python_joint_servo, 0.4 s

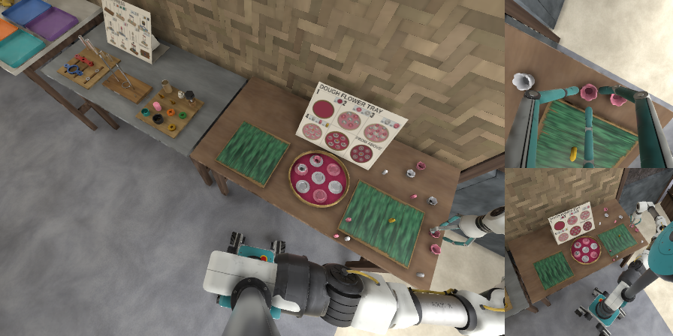R joints 41 90 -63 54 -76 71 -17, 343 -781 51, 0 0 -100, -93 38 0, 45, tips 0 -30 199, 25 15 198, -25 14 198. Torso joints 375. Base. Camera 53 -2 1076, 39 8 -92, 20 -98 -1
arm.servo_j([0.723, 1.576, -1.102, 0.935, -1.325, 1.246, -0.291])
arm.gripper.move(0.045)
arm.move_thumb(0.000, -0.030, 0.199)
arm.move_index(0.025, 0.015, 0.198)
arm.move_middle(-0.025, 0.014, 0.198)
torso.move(0.375)
base.move(0.000, 0.000, 0.000)

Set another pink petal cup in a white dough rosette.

arm.servo_j([0.688, 1.547, -1.125, 0.910, -1.298, 1.193, -0.309])
arm.gripper.move(0.052)
arm.move_thumb(0.000, -0.033, 0.199)
arm.move_index(0.028, 0.016, 0.200)
arm.move_middle(-0.027, 0.016, 0.200)
